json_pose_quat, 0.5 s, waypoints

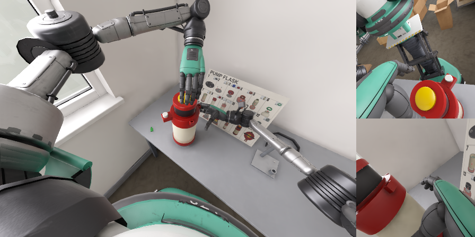R 492 63 872, -57 78 -26, 81 59 0, 96, tips 16 -32 111, 20 125 112, 4 122 115, -13 125 110, -29 118 92. L 442 124 1068, -3 7 -100, 97 26 -1, 96, tips 16 20 119, 21 -109 123, 4 -114 121, -12 -114 118, -28 -109 99. Base. Head 19 48. Camera 105 25 1346, 58 22 -79, 32 -95 -2
{"right": {"position": [0.492, 0.063, 0.872], "rotation": [0.541, -0.361, -0.708, -0.276], "gripper": 0.096, "thumb": [0.016, -0.032, 0.111], "index": [0.020, 0.125, 0.112], "middle": [0.004, 0.122, 0.115], "ring": [-0.013, 0.125, 0.110], "little": [-0.029, 0.118, 0.092]}, "left": {"position": [0.442, 0.124, 1.068], "rotation": [0.034, -0.607, -0.794, -0.019], "gripper": 0.096, "thumb": [0.016, 0.020, 0.119], "index": [0.021, -0.109, 0.123], "middle": [0.004, -0.114, 0.121], "ring": [-0.012, -0.114, 0.118], "little": [-0.028, -0.109, 0.099]}, "base": [0.000, 0.000, 0.000], "head": [0.330, 0.839]}

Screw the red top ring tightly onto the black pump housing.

{"right": {"position": [0.513, 0.034, 0.882], "thumb": [0.015, -0.037, 0.106], "index": [0.021, 0.130, 0.107], "middle": [0.004, 0.130, 0.108], "ring": [-0.013, 0.130, 0.105], "little": [-0.031, 0.125, 0.084]}, "left": {"position": [0.443, 0.125, 1.079], "rotation": [0.036, -0.607, -0.794, -0.019], "thumb": [0.017, 0.021, 0.118], "index": [0.021, -0.116, 0.119], "ring": [-0.012, -0.115, 0.117], "little": [-0.028, -0.112, 0.097]}}
